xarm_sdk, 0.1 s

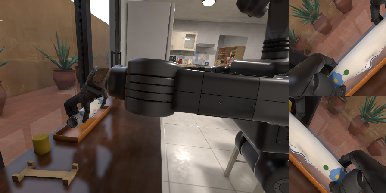R 743 -131 861, 5 1 -100, 94 35 5, 26, tips 17 27 124, 23 69 125, 7 66 124, -10 41 57, -21 40 52. L 713 68 865, 5 1 -100, -100 7 -5, 26, tips 17 -27 123, 23 -70 125, 6 -67 124, -9 -41 57, -21 -41 52. Base. Camera 331 531 1145, 21 -94 -28, -97 -23 6
right.set_servo_cartesian([742.9, -130.7, 861.3, 177.0, 0.4, 110.2])
right.set_gripper_position(231)
right.move_thumb(16.7, 26.6, 124.2)
right.move_index(23.1, 69.1, 125.4)
right.move_middle(6.5, 66.1, 124.4)
right.move_ring(-9.6, 41.4, 57.2)
right.move_little(-21.3, 40.2, 52.0)
left.set_servo_cartesian([712.7, 68.0, 864.8, -177.0, 0.8, -93.8])
left.set_gripper_position(234)
left.move_thumb(16.9, -27.2, 123.4)
left.move_index(23.3, -70.2, 125.3)
left.move_middle(5.8, -66.9, 124.1)
left.move_ring(-9.5, -41.1, 57.3)
left.move_little(-21.3, -40.6, 52.4)
base.move(0.0, 0.0, 0.0)

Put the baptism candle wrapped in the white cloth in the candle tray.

right.set_servo_cartesian([774.8, -158.5, 859.1, 175.5, 0.9, 109.8])
right.set_gripper_position(98)
right.move_thumb(15.8, 28.7, 123.2)
right.move_index(23.1, 65.7, 124.9)
right.move_middle(6.6, 66.4, 124.9)
right.move_ring(-10.2, 41.9, 59.2)
right.move_little(-21.3, 40.7, 53.6)
left.set_servo_cartesian([746.0, 41.9, 861.8, -175.4, 1.1, -94.5])
left.set_gripper_position(111)
left.move_thumb(15.5, -29.1, 123.5)
left.move_index(23.2, -65.8, 124.7)
left.move_middle(5.8, -66.9, 125.0)
left.move_ring(-10.0, -41.7, 56.7)
left.move_little(-21.0, -40.6, 52.4)
base.move(0.1, -0.1, 0.0)
